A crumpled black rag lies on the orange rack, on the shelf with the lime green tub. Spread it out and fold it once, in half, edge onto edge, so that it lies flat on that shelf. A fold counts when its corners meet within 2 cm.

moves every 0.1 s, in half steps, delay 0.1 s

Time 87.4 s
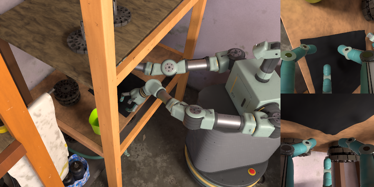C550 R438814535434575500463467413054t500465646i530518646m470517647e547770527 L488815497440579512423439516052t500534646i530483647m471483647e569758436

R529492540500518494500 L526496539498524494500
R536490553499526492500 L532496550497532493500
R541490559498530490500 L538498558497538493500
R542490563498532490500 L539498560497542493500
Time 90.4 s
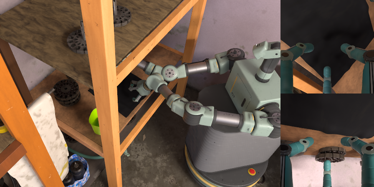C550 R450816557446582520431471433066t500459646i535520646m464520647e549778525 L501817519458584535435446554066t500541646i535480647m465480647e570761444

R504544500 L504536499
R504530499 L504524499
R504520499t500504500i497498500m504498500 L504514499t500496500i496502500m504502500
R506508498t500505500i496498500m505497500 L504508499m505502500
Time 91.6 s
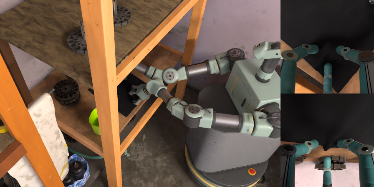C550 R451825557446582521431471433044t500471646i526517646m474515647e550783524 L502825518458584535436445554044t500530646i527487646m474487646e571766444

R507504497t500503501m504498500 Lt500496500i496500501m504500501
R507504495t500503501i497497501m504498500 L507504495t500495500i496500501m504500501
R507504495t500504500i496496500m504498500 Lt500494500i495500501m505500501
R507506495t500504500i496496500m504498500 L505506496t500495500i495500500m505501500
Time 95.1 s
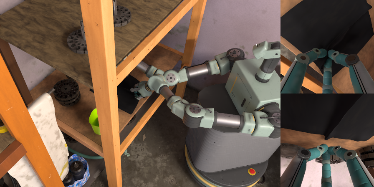C550 R454815556446582520431471433000t500493647i502507645m495500646e550782519 L503815517458584535435446554004t500510648i510497647m492497647e570759440

Rt500518488i485485485m521491484
Rt500511493i492489492m514496491
Rt500504497i501494498m505501497
Rt500503498i503495499m503502499
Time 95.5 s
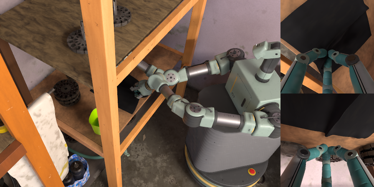C550 R454814556446582521431471433000t500492647i503507645m494501646e550781519 L503814517458584535435446554004t500510648i510497647m492497647e570758440

Rm503502499
Rt500503498m503501498
Rt500495499i505501500m496504500
Rt500480501i519510502m482512502
R502500499t500471500i528515501m474516501
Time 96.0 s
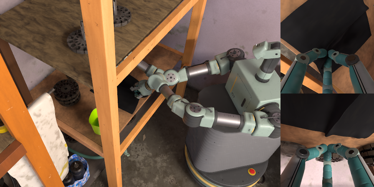C550 R454814556446582520431471433001t500491646i508504645m493504646e550781519 L503814517458584535435446554004t500510648i510497647m492497647e570758440

R501502497t500477500i525515501m474515501
R499502498t500483499i515509499
R499502498t500492500
R500502500500502500500t500496500m498501499
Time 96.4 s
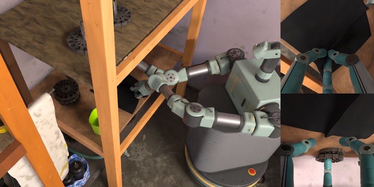C550 R454815556446582520431471433061t500463646i534519647m467521647e550781519 L503814517458584535435446554004t500510648i510497647m492497647e570758440

R502502499i500501500m500499499
R502502499i499500500
R502502499t500501500
R500502500
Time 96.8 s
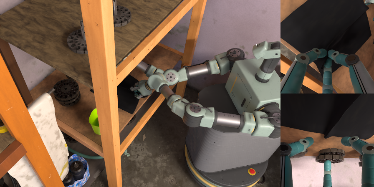C550 R453815556447582521431471434066t500459647i536521646m465521647e550781520 L503814517458584535435446554004t500510648i510497647m492497647e570758440

R500502500499502498500i499499500m500499500
R499502498
R501502497
R501502497
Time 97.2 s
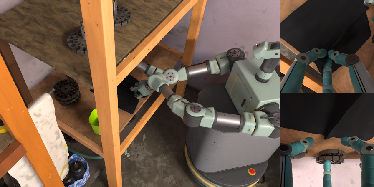C550 R453817556447582521430472435065t500460647i535520646m465520646e550780521 L503814517458584535435446554004t500510648i510497647m492497647e570758440

R501502497
R501502497
R501502497500502500500
R500502500
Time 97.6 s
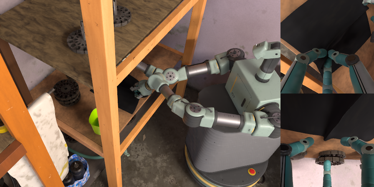C550 R452818555448583521430472435065t500460647i535520646m465520646e550781521 L503814517458584535435446554004t500510648i510497647m492497647e570758440

R500502500
R500502500
R502504499
R502512499
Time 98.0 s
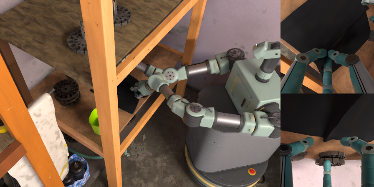C550 R452819555448583521429472435065t500460647i535520646m465520646e550780522 L503814517458584535435446554004t500510648i510497647m492497647e570758440

R504518499
R504524499
R504522499
R504518499
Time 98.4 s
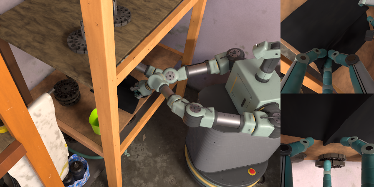C550 R452822555448583521429472435065t500460647i535520646m465520646e550782522 L503814517458584535435446554004t500510648i510497647m492497647e570758440

R504512500500502500500
hold
R504504499
hold
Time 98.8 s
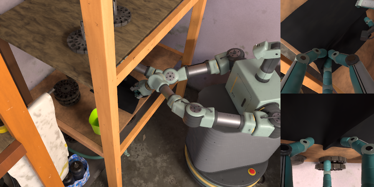C550 R452824556448583522429472436064t500461646i534520646m465520646e550783523 L503813517458584535435446553004t500510648i510497647m492497647e570758440

Ri501500501
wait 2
R506504498t500504500i496497500m504498500
R507506497
R507508497t500504500m504498500
R507506495t500504500i497497500m504498500
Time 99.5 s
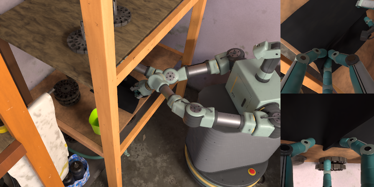C550 R452825556448583522428472436057t500464646i530519646m468518647e550783523 L503814517458584535435446553004t500510648i510497647m492497647e570758440

R507506495t500504500i497497500m504498500
R507506495i497497500m504498500
R507506497t500503500i497497500m504498500e503514507
R507506497t500503501i497497501m504498500e504514509
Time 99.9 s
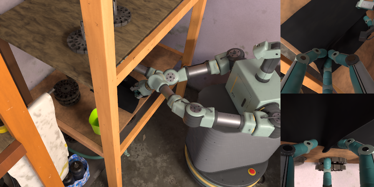C550 R452825555448583522428472436048t500469646i527518646m472516646e550784522 L503814517458584535435446553004t500510648i510497647m492497647e570758440

R509506496t500503501i498497501m504498500e501514508
Rt500503501i498496500m504498500
R507508495t500504501i497496500m504497500
R507508495t500504500i497496500m504497500
